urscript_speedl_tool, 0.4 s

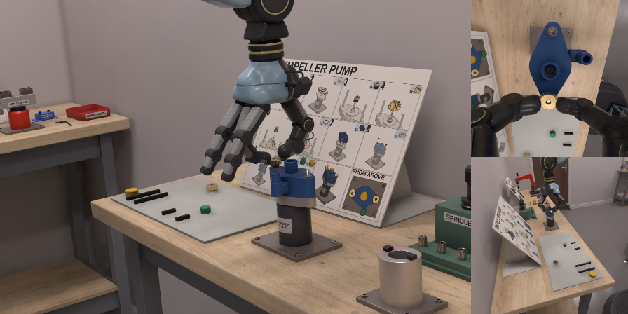R 40 339 1318, 0 100 0, -83 0 -56, 18, tips 0 -23 157, 30 115 164, 0 18 159, -30 117 164. Base. Camera 1334, -2 24 97, 100 8 0

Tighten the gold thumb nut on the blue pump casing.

speedl(in_tool([0.000, 0.000, 0.000, 0.00, 0.00, 0.00]), a=5)
rq_move(198)
set_thumb([0.000, -0.018, 0.000])
set_index([0.000, 0.007, -0.005])
set_middle([0.000, 0.022, 0.000])
set_ring([0.000, 0.006, -0.005])
set_base([0.000, 0.000, 0.000])
